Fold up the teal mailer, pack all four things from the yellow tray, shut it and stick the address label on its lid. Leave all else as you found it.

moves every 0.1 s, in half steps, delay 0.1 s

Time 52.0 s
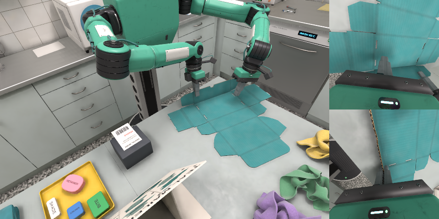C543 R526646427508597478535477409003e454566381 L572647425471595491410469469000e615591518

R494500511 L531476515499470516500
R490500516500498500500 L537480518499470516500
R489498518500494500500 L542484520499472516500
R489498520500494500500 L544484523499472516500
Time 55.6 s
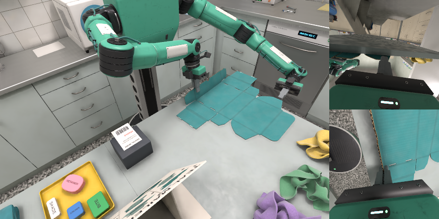C543 R527646435514597482565477427003e457565382 L626661425431508428572498431000e607617529

L496500499
hold
hold
hold
hold
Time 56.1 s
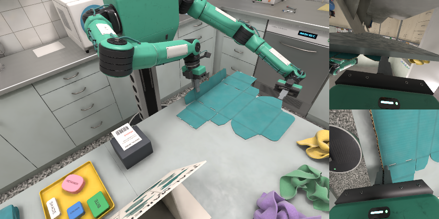C543 R527646435515597482565477427003e457565382 L626662424432506427573500432000e606619527

R496498501
R494498503 L496494501
hold
R496498501
Re500494500 L498498500
Le502494488
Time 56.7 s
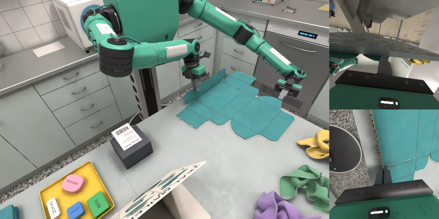C543 R527646435515597482565477427003e456565382 L626661424432506427573500432000e606619528

hold
hold
R498498500500500498515 L494498499
R498496500500500498516 L491496497
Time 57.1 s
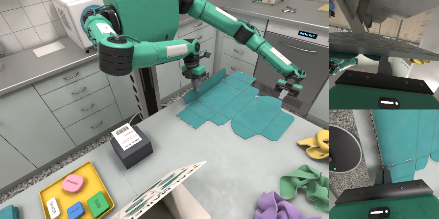C543 R527646435514597482565477427003e457564382 L626661424432506427573500432000e607618527

R496490503 L489496494
R495480505500500500507 L487496494
R493468507 L485496492
R493460507502500500506 L487496494
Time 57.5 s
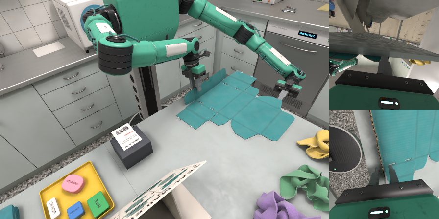C543 R527644436515597482564476427026e456563382 L624661423432506427573500432000e606618528

R501466504510500498500 L487496492
R510478496517498495500 L487496492
R522488486519498493500 L486496490
R531494481519498493503 L486496490502500498500
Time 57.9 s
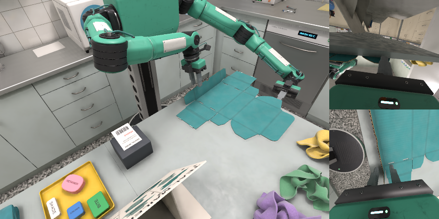C543 R528637436517598489565480426032e452561381 L622661421432506427573500432000e606618528

R535496478521498493500 L487496492
R535498478521498493506 L489496494
R536504482521498493500 L487498492
R534512486521498493506 L484496490
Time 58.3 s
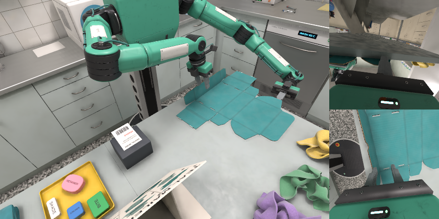C543 R535637431522598504565489425041e447566379 L620661419432508427573500432000e606618528

R529522489521498493500 L487496492500498500500
R523530492519498493503 L489496492
R520536499517498493500 L487496492
R517538503515498494500 L487496492
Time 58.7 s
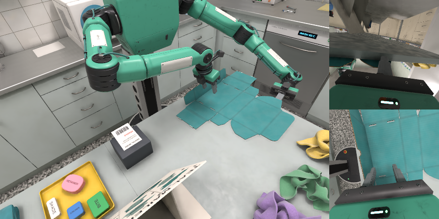C543 R542641429526595519566497425050e445575378 L618661417433508426574500433000e606619528

R511540504509500492500e499534504 L489498492
R507538505505500493500 L489496492
R503532504503500495500 L489496494
R501524504504500497500 L491498495
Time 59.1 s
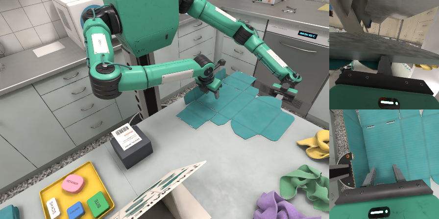C543 R545650429530591527566500425050e444582379 L615660415433507426574500433000e606619527

R498512502502500498500
hold
hold
hold
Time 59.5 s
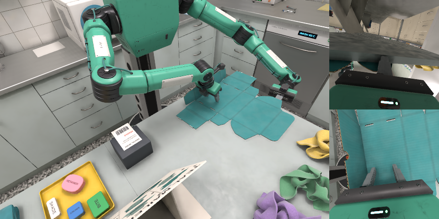C543 R546654430532591528566500425050e444585379 L615661414433507426574500433000e605619527

hold
R498500500
R498506500
R498514502
R498518502
R496520501
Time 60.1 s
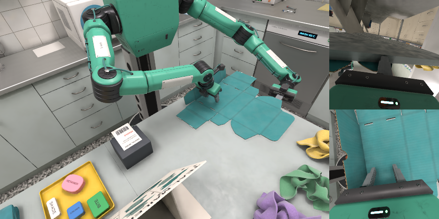C543 R546655430532591528566500425049e444586379 L615660414433508426574500433000e605619527

R496522501
hold
hold
hold
R496520503
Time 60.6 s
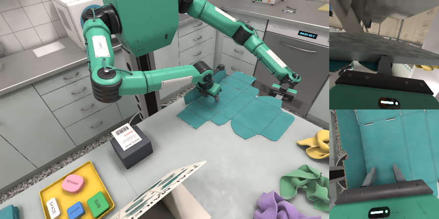C543 R546655430532590528566500425049e444586379 L615660414433507426574500433000e605619527

L498498500
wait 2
L498490498
L498482498498500500500
L500476498
L500474498
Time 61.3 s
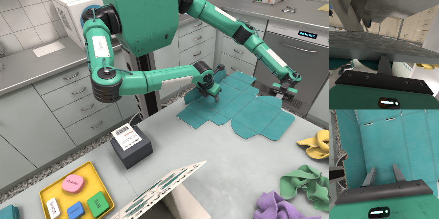C543 R546655430532590528566500425049e444586379 L614658414433507426574500433000e606619527

L497470496
L493466497
L489462496500502500500
L487460494500504500500
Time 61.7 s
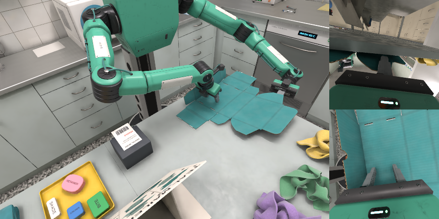C543 R546655430532590528566500425049e444586379 L614652414433507426574500432000e607616530

L485458496500504500500
L484456501
L485452506500504500500
L483452511
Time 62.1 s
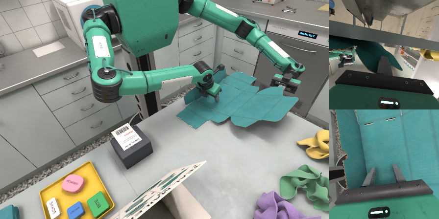C543 R546655430532590528566500425049e444586379 L611643413431507428572500431000e609613533

L482450515500504500500
L480454517500504500500
L486470512
hold
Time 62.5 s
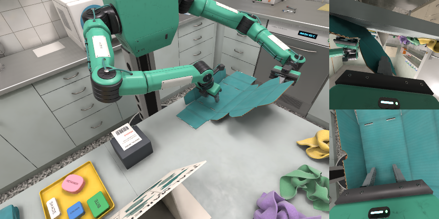C543 R546655430532590528566500425049e444586379 L608634416429507430570500429000e612609538

hold
hold
hold
hold
L488480512500502500500
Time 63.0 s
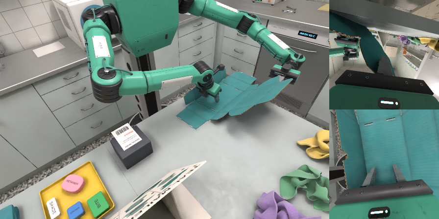C543 R546655430532590528566500425049e444586379 L608633417429507430570500429000e612608539

L477462524500504500500
L471454533500504500500e512474537
L465452536500506500500
L460456541500508498500
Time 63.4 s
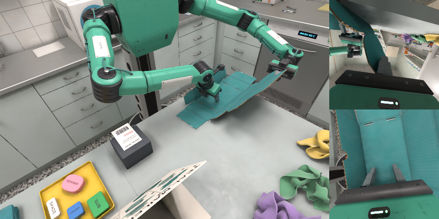C543 R546655430532590528566500425049e444586379 L604627421427507432569500427000e614605545

L456462541502508498500
L458470543502508498500
L460476543502510498500
L466484538504508497500
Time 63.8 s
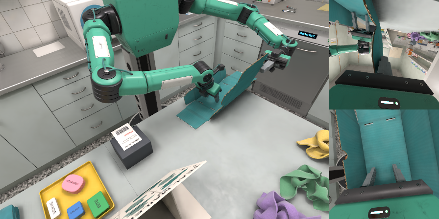C543 R546655430532590528566500425049e444587379 L595619430424509436565499424000e615600555

L472490531502506498500
L481494521502506498500
L490496512
L507500491498498502500
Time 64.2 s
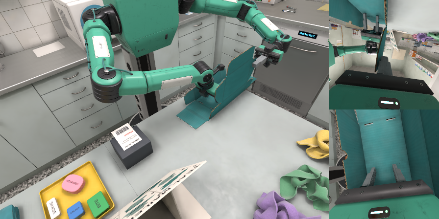C543 R546655430532590528566500425049e444587379 L590617437421511440561500420000e615597560

L526508470496494503500
L539520453496492503500e501520455
L547528442497488505500
L549538440498488502500
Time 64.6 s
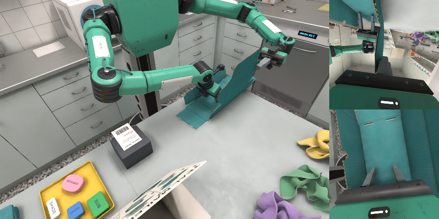C543 R546655430532590528566500425049e444587379 L594619432423509437563499423000e615599556

L546544444500492502500
L537544454500494500500
L531542465500494498500
L521534476500494500500
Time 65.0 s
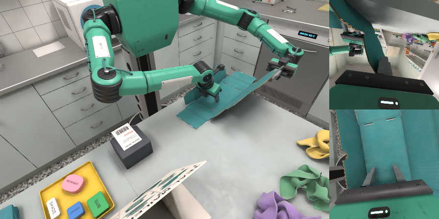C543 R546655430532590528566500425049e444587379 L604628420427507432568500427000e614606543

L510522486500496500500
L503512495
hold
hold
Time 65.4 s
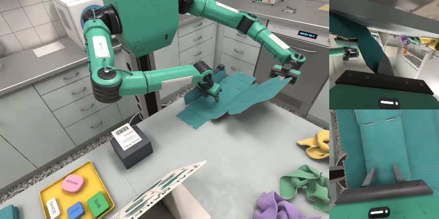C543 R546655430532590528566500425049e444587379 L608633416429507430570500428000e612609539

hold
hold
hold
L500500498
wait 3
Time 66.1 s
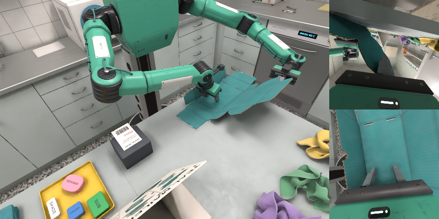C543 R546655430532590528566500425049e444587379 L608634416429507430570500428000e612609539

R494506499
R491492493500500502507
R479480481
R464470467502500498506
R453476457501500496500
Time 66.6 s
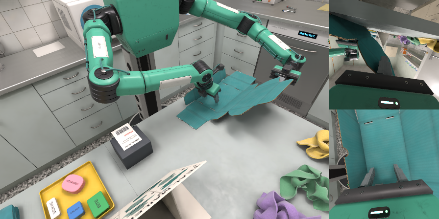C543 R543652427531591529566501425063e442585378 L608634416429507430570500428000e612609539

R450488453501500496507
R450496453504500497500
R452498453504500497505
R450500453504500497500
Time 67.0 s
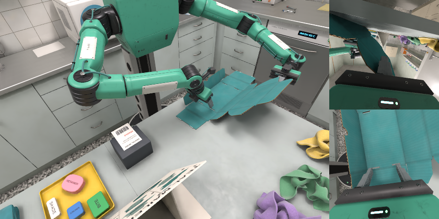C543 R533650417534589530566500425075e427584376 L608634416429507430570500428000e612609539

R448504454504500497506
R448506452504500497500e441502499
R450510453501500496500e445500501
R462514466 Le501496494
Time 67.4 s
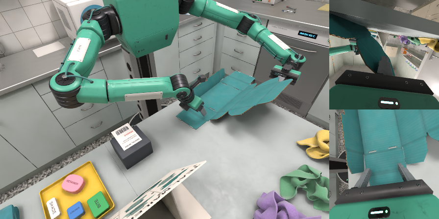C543 R522651406536587532566500425081e413585375 L608634416429507430570500428000e612609539

R476516479502500500500
R490510489 L498498502
R495504497500500500504
R498500502
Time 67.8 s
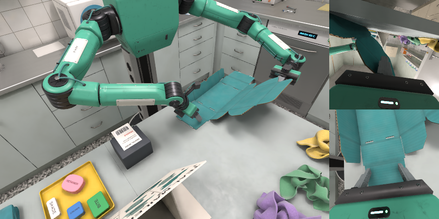C543 R518654402537587533566501425081e407586376 L608634416429507430570500428000e613608539

hold
R498498502500500500497
hold
hold
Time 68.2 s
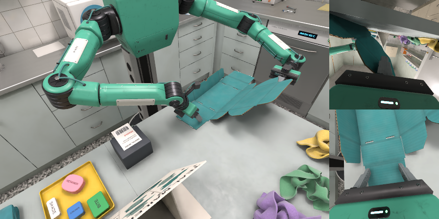C543 R518654402537587533566501425082e407586376 L608634416429507430570500428000e613608539

hold
R498504500
R498512500
R498518502
R496522503
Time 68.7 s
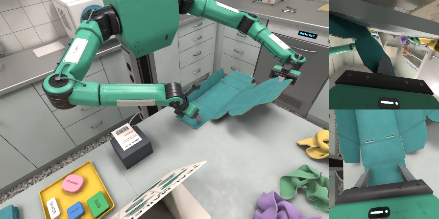C543 R518655402537587533566500425081e407586376 L608634416429507430570500428000e613608539

R496524503
hold
hold
hold
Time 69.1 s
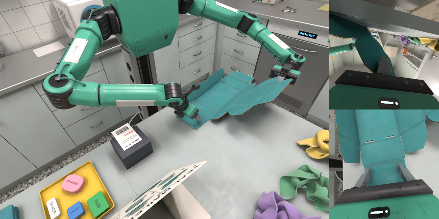C543 R518655402538587533566500425081e407587376 L608634416429507430570500428000e612608539

hold
R496522503
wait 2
L488482514500498500500
L476466530
L468456540
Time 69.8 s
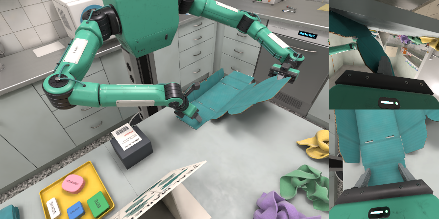C543 R518655402538586533566500425081e407587376 L606631418429507430570500429000e613608541

L460452541500504500500
L456454543502506500500
L457458545502508500500
L455466548502510498500
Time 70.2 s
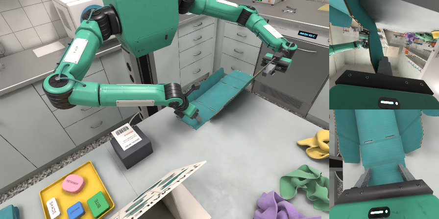C543 R518655402538587533566500425081e407587376 L598622428428508431569500427000e614602553

L451474550503512495500
L448482553503512495500e502470538
L446492553504512497500e500472538
L446500555504506497500
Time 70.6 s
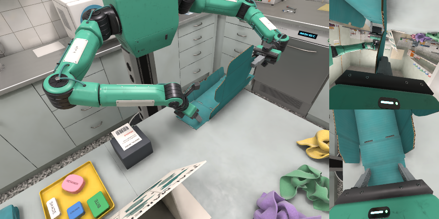C543 R518655402538587533566500425081e407587376 L587617439423512438563500422000e615596562

L446506555503502495500
L446512555505500493500
L451518550505498493500
L455526546505498493500
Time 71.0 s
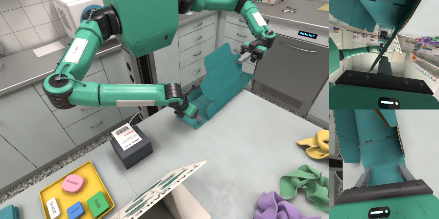C543 R518655402537587533566500425081e407587376 L576619451423517439562500422000e613590574

L456530541505498495500
L460532539505498495500
L465532534505500495500
L472534529505500495500
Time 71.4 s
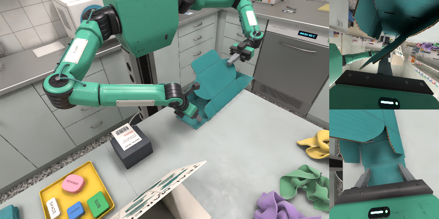C543 R518655402537587533566500425081e407587376 L567626460425522438564500423000e611585582

L477534524503500495500
L482526517504500497500
L486520512504500497500
L491510508
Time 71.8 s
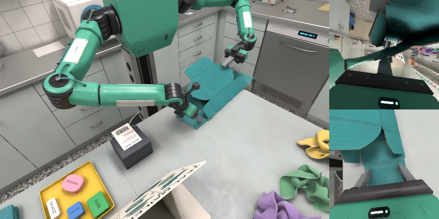C543 R518655402537587533567500426081e407587376 L563632464426526438565500424000e610584584

hold
L498500500
hold
hold
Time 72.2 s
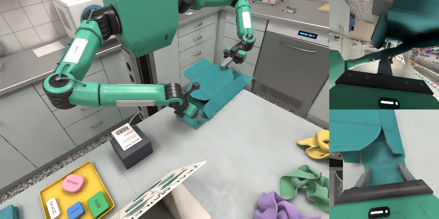C543 R518655402537587533567500426081e407587376 L563633465426526438565500424000e610584585

hold
L505488493498500502500
L516474485
L530460471497502505500
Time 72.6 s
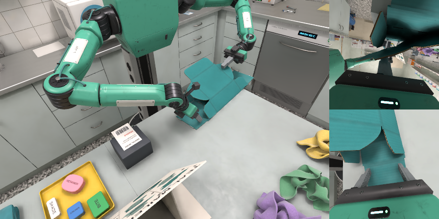C543 R518655402537587533567500426081e407587376 L563632464426525438565500424000e610584585

L540452457495504507500
L546456448493504507500e514520459
L550464443493502507500
L553472441493502507500
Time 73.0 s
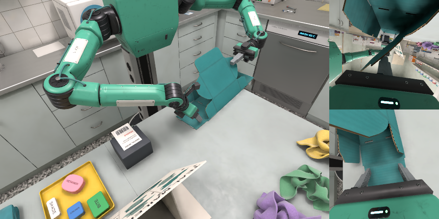C543 R518655402537587533567500426081e407587376 L573622455423519439562500422000e612587579

L558482444493502507500
L558492446495500507500
L557500450497498505500
L551510453497494505500
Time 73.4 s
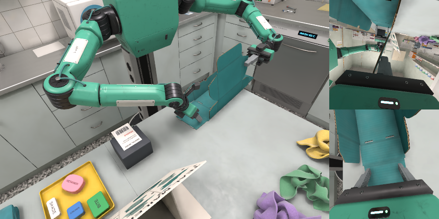C543 R518655402537587533567500426081e407587376 L585620443422512439562500421000e614594568

L548520458497490505500
L547532466496488503500
L545538475496488503500
L540542485498490502500
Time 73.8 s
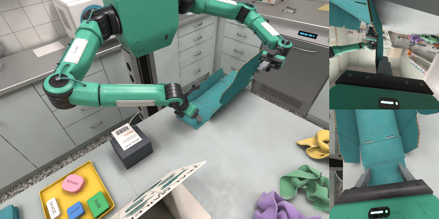C543 R518655402537587533567500426081e407587376 L597625435426508433567500426000e614600560

L531538493498494500500e497514484
L518524499
L504508499
hold
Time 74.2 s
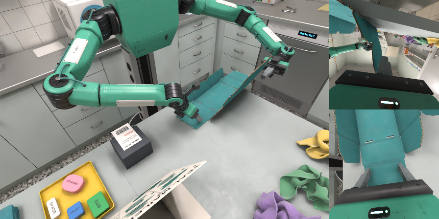C543 R518655402537587533567500426081e407587376 L602632433428507431569500428000e613603557

hold
R496506501498502502503 L501504504504500497500
R498492502498502502488 L503510508507502495500
R512478514498500502500 L504516514511504492500
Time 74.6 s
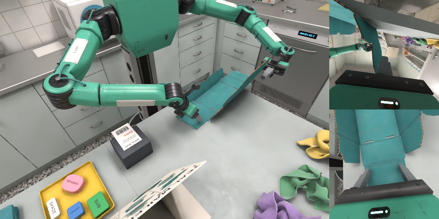C543 R518655402537587533567500425084e407586376 L603633434428509431569500428000e614603557

R525466530496498503487 L501522518514504488500
R535474543497496505500 L499528520516504487500
R542490550497496505495 L499528518516504487500
R547498551496498503500 L498532514516504487500
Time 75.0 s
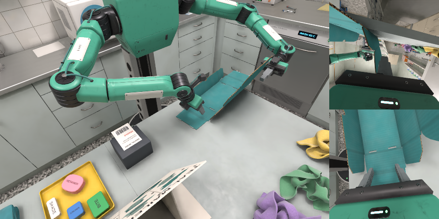C543 R525650409534589532568501427058e414584375 L603638437427522435567502426000e614600558

R547498551496498503496e572494505 L496532511514504486500
R547498551496498503500 L490532512514502484500
R547502551496500503496 L488532512512500484500
R547508551 L485536510512500484500
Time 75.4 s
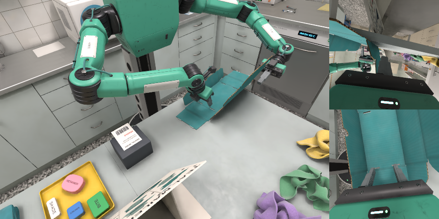C543 R536650420531590530569500428050e429583376 L603645440429537439566503425000e615598558

R546510547498500500500 L487534510511500482500
R532516535498500500500 L487528508510500486500
R517520520 L489518506507500491500
R506512509500500500500 L492508503
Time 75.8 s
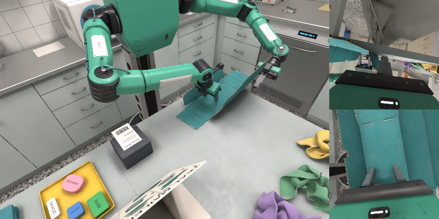C543 R544653428530591529569500427051e442585379 L600653441434548443566502425000e615596559

L496502503502500498500
hold
hold
R498500500
R498508500
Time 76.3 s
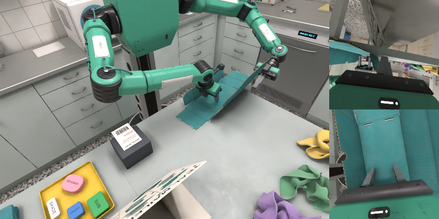C543 R545654429530591529569500428051e444586379 L600653442434550443566502425000e615596559

R496516501
R496518501
R496524501
hold
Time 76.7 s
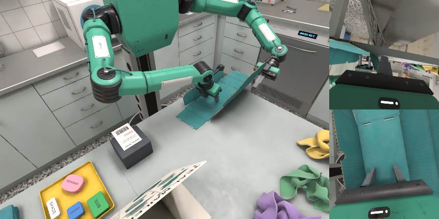C543 R545655429531591529569500428050e443587379 L600653442435550443566501425000e615596559

hold
hold
hold
R496522501
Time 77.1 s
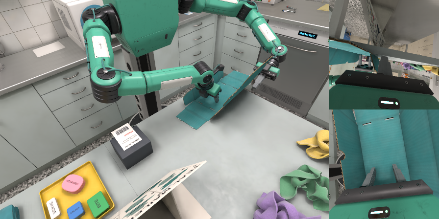C543 R545655429531591529569500428050e443587379 L600653442434550443566501425000e615596559

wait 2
L495496505500500498500
L491494509499500496500
L484492517499500496500
L479490522499502494500
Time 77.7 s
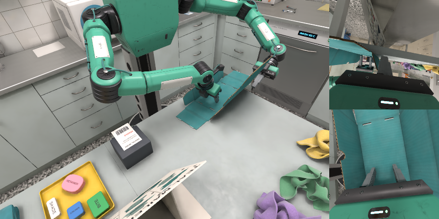C543 R545655429531591529569500428050e443587379 L599653443435551443566500425000e615595560

L479488524499502492500
L477488522499500492500
L477488522498500490500
L473488521500500488500
